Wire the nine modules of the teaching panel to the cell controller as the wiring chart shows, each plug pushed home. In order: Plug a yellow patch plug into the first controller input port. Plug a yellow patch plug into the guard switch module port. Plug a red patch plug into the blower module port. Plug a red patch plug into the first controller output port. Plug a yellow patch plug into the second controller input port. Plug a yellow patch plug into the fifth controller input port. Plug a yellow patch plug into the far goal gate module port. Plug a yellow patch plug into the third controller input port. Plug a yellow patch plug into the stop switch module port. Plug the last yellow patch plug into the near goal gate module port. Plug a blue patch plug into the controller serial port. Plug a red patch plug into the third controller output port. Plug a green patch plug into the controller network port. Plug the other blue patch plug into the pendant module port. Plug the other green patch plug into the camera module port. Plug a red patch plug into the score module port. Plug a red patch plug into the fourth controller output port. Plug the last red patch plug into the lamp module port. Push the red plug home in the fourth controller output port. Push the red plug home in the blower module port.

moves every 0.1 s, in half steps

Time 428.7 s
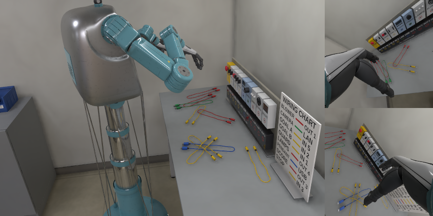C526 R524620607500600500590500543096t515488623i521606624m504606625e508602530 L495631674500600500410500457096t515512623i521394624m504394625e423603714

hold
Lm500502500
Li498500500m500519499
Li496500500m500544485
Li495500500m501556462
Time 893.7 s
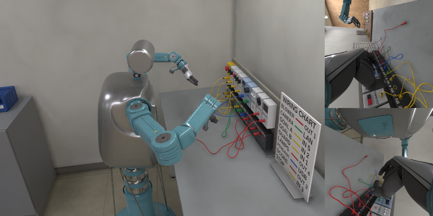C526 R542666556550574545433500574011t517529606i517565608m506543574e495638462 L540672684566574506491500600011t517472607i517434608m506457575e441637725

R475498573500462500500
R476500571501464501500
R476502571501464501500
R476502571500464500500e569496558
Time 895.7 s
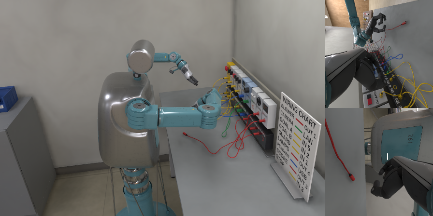C526 R516702623466574558414499449011t517529606i518566608m506543574e537656543 L540672684566574506491500600011t517472607i517434608m506457575e441637726

R493576519499486499500e477556544
R497558509e481548520
R500534503e489532506
Re493518502
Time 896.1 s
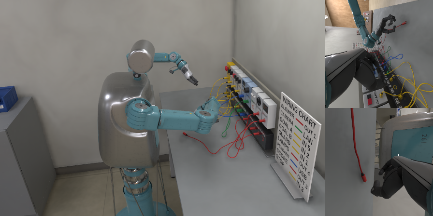C526 R515715626462574555417499444011t517529606i518566608m506543574e532666550 L540672684566574506491500600011t517472607i517434608m506457575e441637725

R500502500501500499500
hold
hold
hold
hold
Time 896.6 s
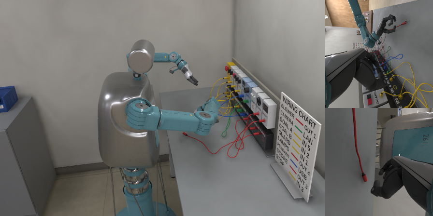C526 R515715626462574556417500444011t517529606i518566608m506543574e532667549 L540672684566574506491500600011t517472607i517434608m506457575e441637725

hold
hold
R494518506499502499500
R492536512497506500500
R492542509
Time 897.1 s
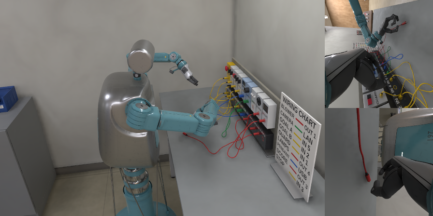C526 R514720627464575556416499446011t517529606i518566608m506543574e531669551 L540672684566574506491500600011t517472607i517434608m506457575e441637725

R496542504500504500500
R497538503
R499530501
R500524500
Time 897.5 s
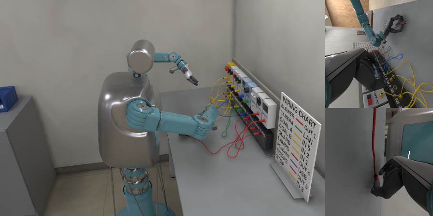C526 R514727628464575556415500447011t517529606i518566608m506543574e529673552 L540672684566574506491500600011t517472607i517434608m506457575e441637725

R500518500
hold
hold
Rt500502500i500498500
Rt500505500i500496500
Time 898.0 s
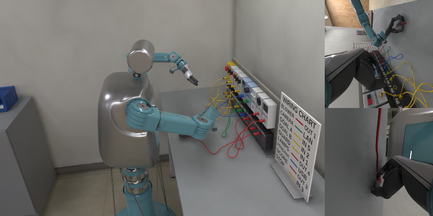C526 R514729628464575556415500447010t517529606i517566607m506543574e528674552 L540672684566574506491500600011t517472607i517434608m506457575e441637725

R501504499
Ri501496500
Ri501496501
Ri501496501
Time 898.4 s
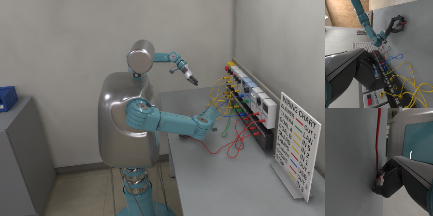C526 R513729627464574556415499447004t517534606i518562607m506543574e528674552 L540672684566574506491500600011t517472607i517434608m506457575e441637726

Rt500501501i500496501
Rt500502500i500495500
Rt500503500i500495500
Rt501499500i500499500
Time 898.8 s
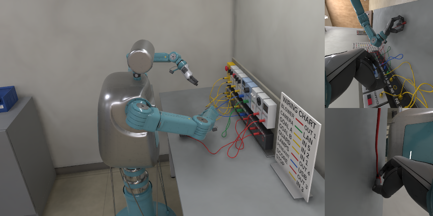C526 R513728627464575556415499447001t517535607i518559608m506543574e528674552 L540672684566574506491500600011t517472607i517434608m506457575e441637725

Rt501504497i501495497m500501499
Rt502510494i502489494m500500497
Rt502515492i503486492
Rm500500497
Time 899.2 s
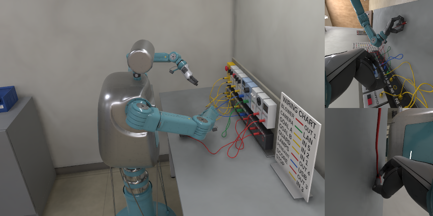C526 R514729628464575556415500447001t517535606i518559607m506543571e528674552 L540672684566574506491500600011t517472607i517434608m506457575e441637726

Rt502515492i503485492m500500497
Rm500500497
Rm500500497
Rm500500497
hold
Rm500500497
hold
